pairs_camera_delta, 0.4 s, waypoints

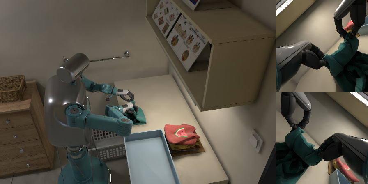R -28 148 1886, 50 51 70, 73 -69 -1, 1, tips 17 42 123, 22 58 125, 4 57 125. L -58 68 1991, 56 67 48, -83 44 36, 2, tips 17 -42 122, 22 -59 125, 5 -59 125. Base. Camera 1378, -3 -80 -60

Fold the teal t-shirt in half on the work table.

R: position x=-17 y=+17 z=+8 rotation rx=+2.7 ry=+2.9 rz=-3.8 grip=-1 thumb thumb_x=+1 thumb_y=+13 thumb_z=-5 index index_x=-2 index_y=-12 index_z=-5 middle middle_x=+0 middle_y=-5 middle_z=-2 | L: position x=-16 y=+18 z=+7 rotation rx=-0.2 ry=+3.1 rz=-4.4 grip=-2 thumb thumb_x=+1 thumb_y=-13 thumb_z=-5 index index_x=-1 index_y=+12 index_z=-4 middle middle_x=+0 middle_y=+5 middle_z=-2
